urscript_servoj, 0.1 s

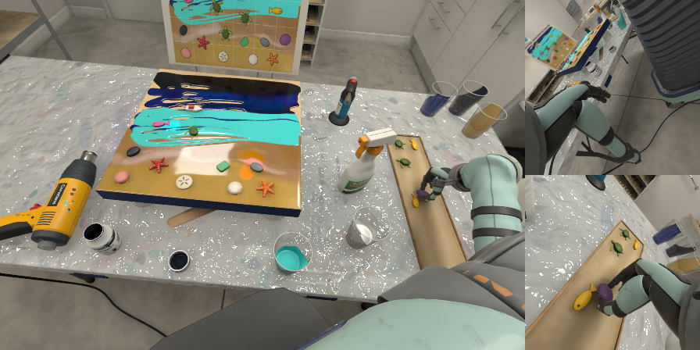R joints -13 29 46 99 64 -92 25, 237 -616 22, -14 10 -98, 80 -57 -18, 17, tips 13 17 104, 12 58 105, 5 36 59. L joints -21 68 21 90 139 -99 -53, 270 518 101, -7 -3 -100, -41 91 0, 81, tips 13 16 100, 18 -95 101, 3 -95 102. Torso joints 255. Base. Head -25 50. Camera 116 -31 610, 49 -27 -83, -42 -91 5
servoj([-0.2333, 0.5027, 0.8025, 1.7305, 1.1097, -1.6026, 0.4371]) # right
rq_move(201) # right
set_thumb([0.013, 0.017, 0.104]) # right
set_index([0.012, 0.058, 0.105]) # right
set_middle([0.005, 0.036, 0.059]) # right
servoj([-0.3671, 1.1827, 0.3722, 1.5763, 2.4342, -1.7242, -0.9182]) # left
rq_move(0) # left
set_thumb([0.013, 0.016, 0.100]) # left
set_index([0.018, -0.095, 0.101]) # left
set_middle([0.003, -0.095, 0.102]) # left
set_torso([0.255])
set_base([0.000, 0.000, 0.0000])
set_head([-0.4350, 0.8739])

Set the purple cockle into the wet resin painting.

servoj([-0.2040, 0.5675, 0.7780, 1.6771, 1.1779, -1.7262, 0.5151]) # right
rq_move(248) # right
set_thumb([0.013, 0.021, 0.103]) # right
set_index([0.013, 0.056, 0.105]) # right
set_thumb([0.013, 0.017, 0.100]) # left
set_base([0.000, 0.000, 0.0001])
set_head([-0.4325, 0.8729])
